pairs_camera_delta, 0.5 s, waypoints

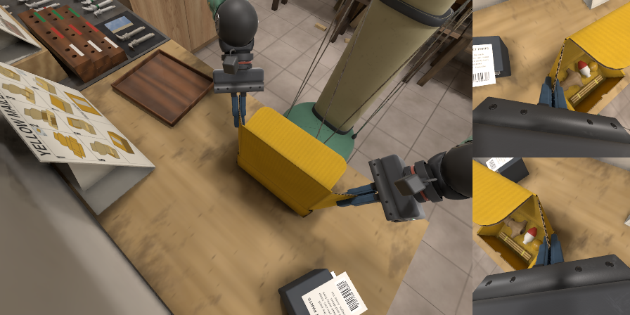R 7 -88 548, 3 91 42, -100 6 -5, 2. L 224 89 468, -65 35 67, -4 -90 43, 2. Base. Camera 612, 5 -46 -89

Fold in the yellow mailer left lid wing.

R: position x=+21 y=+1 z=+2 rotation rx=-1.3 ry=+8.8 rz=+20.0 grip=+1 | L: position x=-3 y=-19 z=+11 rotation rx=-0.4 ry=-10.3 rz=-19.3 grip=+1 | base forward=+0 left=+0 turn_left=+0.0
